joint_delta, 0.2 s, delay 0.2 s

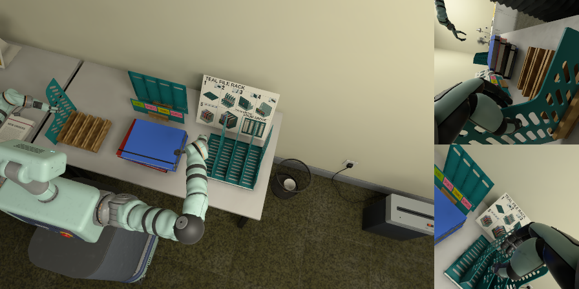R joints 38 126 -39 123 112 -45 41, 394 -419 385, 0 0 -100, 100 0 0, 27, tips 12 20 105, 18 59 105, 3 59 105. L joints 20 65 -15 77 -85 78 42, 484 410 172, 51 -13 -85, 7 99 -11, 28, tips 13 -19 105, 18 -59 105, 3 -60 106. Torso joints 300. Base. Camera -111 -572 1523, 43 7 -90, 27 -96 5

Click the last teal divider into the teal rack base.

Rt500500500i500500500m500500501 L506493494490496497496496t500497500i500503500m500504500 B500500500
